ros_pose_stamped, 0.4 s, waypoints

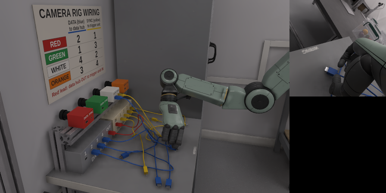R 539 284 23, 9 15 -98, -69 72 5, 11, tips 22 35 129, 23 78 130, 8 52 89, -13 49 80. Camera 197 963 512, 53 -77 -36, -83 -56 0
pose: {position: {x: 0.5394, y: 0.2845, z: 0.0227}, orientation: {x: -0.367, y: 0.926, z: 0.056, w: 0.069}}
gripper: {position: 0.0110}
thumb: {thumb_x: 0.0220, thumb_y: 0.0351, thumb_z: 0.1290}
index: {index_x: 0.0233, index_y: 0.0780, index_z: 0.1303}
middle: {middle_x: 0.0080, middle_y: 0.0523, middle_z: 0.0893}
ring: {ring_x: -0.0133, ring_y: 0.0486, ring_z: 0.0796}

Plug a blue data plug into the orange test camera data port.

pose: {position: {x: 0.5412, y: 0.2868, z: 0.0056}, orientation: {x: -0.367, y: 0.926, z: 0.056, w: 0.070}}
gripper: {position: 0.0113}
thumb: {thumb_x: 0.0217, thumb_y: 0.0347, thumb_z: 0.1288}
index: {index_x: 0.0232, index_y: 0.0780, index_z: 0.1302}
middle: {middle_x: 0.0080, middle_y: 0.0523, middle_z: 0.0894}
ring: {ring_x: -0.0133, ring_y: 0.0485, ring_z: 0.0789}
